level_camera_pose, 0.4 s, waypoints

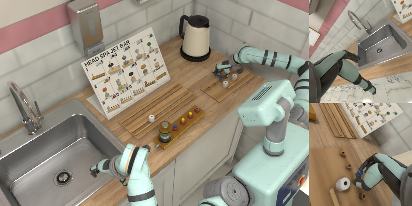R 333 1074 1182, 0 100 -1, -92 0 40, 3, tips 14 27 90, 15 48 91, 6 36 57. L -147 846 470, -1 100 0, 93 1 -38, 81, tips 13 10 103, 18 -89 104, 3 -90 105. Base. Camera 1118, -1 73 68, 100 1 0
R583769546500600499408500540003t500500500i500500500m500500500 L463711368499600500593501462081t500500500i500500500m500500500 B500500500

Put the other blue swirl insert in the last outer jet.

R572765527500600500403500524000t501507498i501493497m500501497 L463711367499600500593501462081
